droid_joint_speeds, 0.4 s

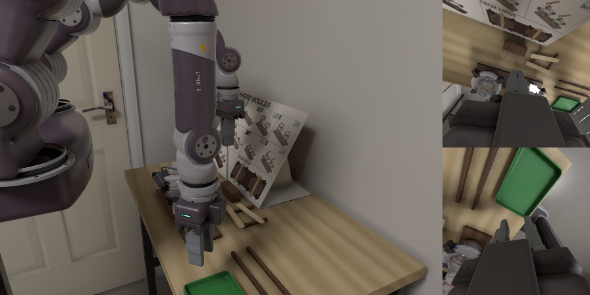R joints 12 24 39 116 -16 0 50, 315 -242 91, 0 0 -100, -72 -70 0, 32. L joints -17 42 11 85 -1 42 27, 506 57 187, 1 1 -100, 18 -98 0, 1. Torso joints 828. Base. Camera 161 -704 483, 37 86 -35, 92 -40 -1

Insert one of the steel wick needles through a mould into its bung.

[0.00, 0.01, -0.01, 0.00, 0.00, 0.00, 0.00, 0.66, 0.12, -0.76, 0.17, 0.79, 0.02, -0.20, -0.34, 1.00, 0.000, 0.000, 0.000, 0.000]
